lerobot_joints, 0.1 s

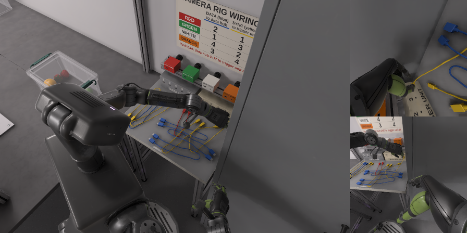R joints 54 82 -90 138 -142 21 -101, 311 -146 136, -14 61 -78, 98 22 0, 96, tips 15 -12 123, 21 106 124, 4 106 125, -13 107 122, -28 104 102. L joints 48 32 -59 88 43 -43 -37, 607 107 85, 59 18 -79, -29 96 0, 10, tips 15 -29 124, 15 -65 126, 7 -43 72, -10 -41 65, -21 -40 59. Torso joints 469. Base. Camera 61 -356 1085, 30 50 -81, 85 -53 -1
{"right_j1.pos": 53.9, "right_j2.pos": 81.7, "right_j3.pos": -90.4, "right_j4.pos": 137.9, "right_j5.pos": -142.5, "right_j6.pos": 20.9, "right_j7.pos": -101.1, "right_grip.pos": 100, "right_thumb_x.pos": 15.0, "right_thumb_y.pos": -12.0, "right_thumb_z.pos": 123.1, "right_index_x.pos": 21.1, "right_index_y.pos": 105.7, "right_index_z.pos": 124.2, "right_middle_x.pos": 4.0, "right_middle_y.pos": 106.2, "right_middle_z.pos": 125.3, "right_ring_x.pos": -12.5, "right_ring_y.pos": 106.7, "right_ring_z.pos": 121.6, "right_little_x.pos": -28.1, "right_little_y.pos": 104.4, "right_little_z.pos": 102.2, "left_j1.pos": 47.8, "left_j2.pos": 32.0, "left_j3.pos": -59.2, "left_j4.pos": 87.6, "left_j5.pos": 42.7, "left_j6.pos": -43.0, "left_j7.pos": -36.5, "left_grip.pos": 10, "left_thumb_x.pos": 15.3, "left_thumb_y.pos": -29.0, "left_thumb_z.pos": 124.4, "left_index_x.pos": 15.0, "left_index_y.pos": -64.6, "left_index_z.pos": 125.5, "left_middle_x.pos": 6.6, "left_middle_y.pos": -42.9, "left_middle_z.pos": 71.9, "left_ring_x.pos": -9.9, "left_ring_y.pos": -41.1, "left_ring_z.pos": 64.5, "left_little_x.pos": -21.2, "left_little_y.pos": -39.5, "left_little_z.pos": 58.5, "t1.pos": 469.0, "forward.pos": 0.0, "left.pos": 0.0, "turn_left.pos": 0.0}

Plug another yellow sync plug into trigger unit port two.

{"right_j1.pos": 53.9, "right_j2.pos": 81.6, "right_j3.pos": -90.4, "right_j4.pos": 137.9, "right_j5.pos": -142.4, "right_j6.pos": 20.9, "right_j7.pos": -101.1, "right_grip.pos": 100, "right_thumb_x.pos": 14.9, "right_thumb_y.pos": -11.9, "right_thumb_z.pos": 123.1, "right_index_x.pos": 21.1, "right_index_y.pos": 105.6, "right_index_z.pos": 124.3, "right_middle_x.pos": 3.9, "right_middle_y.pos": 106.2, "right_middle_z.pos": 125.3, "right_ring_x.pos": -12.6, "right_ring_y.pos": 106.7, "right_ring_z.pos": 121.6, "right_little_x.pos": -28.2, "right_little_y.pos": 104.3, "right_little_z.pos": 102.2, "left_j1.pos": 46.2, "left_j2.pos": 40.2, "left_j3.pos": -59.4, "left_j4.pos": 95.7, "left_j5.pos": 50.0, "left_j6.pos": -41.9, "left_j7.pos": -41.3, "left_grip.pos": 10, "left_thumb_x.pos": 15.0, "left_thumb_y.pos": -29.7, "left_thumb_z.pos": 124.3, "left_index_x.pos": 14.8, "left_index_y.pos": -64.6, "left_index_z.pos": 125.4, "left_middle_x.pos": 6.6, "left_middle_y.pos": -42.9, "left_middle_z.pos": 73.9, "left_ring_x.pos": -9.9, "left_ring_y.pos": -40.1, "left_ring_z.pos": 65.5, "left_little_x.pos": -20.9, "left_little_y.pos": -39.6, "left_little_z.pos": 58.6, "t1.pos": 468.9, "forward.pos": 0.1, "left.pos": 0.1, "turn_left.pos": 0.0}
